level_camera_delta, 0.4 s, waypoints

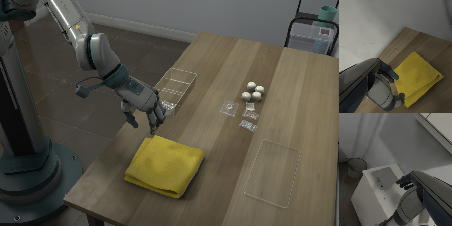R -614 304 628, 0 100 0, 4 0 -100, 93, tips 15 -10 122, 21 103 119, 4 105 123, -13 105 119, -28 101 98. L -59 552 619, 8 99 9, -92 4 39, 36, tips 15 -22 122, 21 -73 123, 4 -73 123, -12 -73 120, -28 -75 107. Camera 658, 1 63 77, 100 -1 0

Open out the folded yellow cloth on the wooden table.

R500500500 L508548485500500501494t501500500i500501501m500500500l500499500
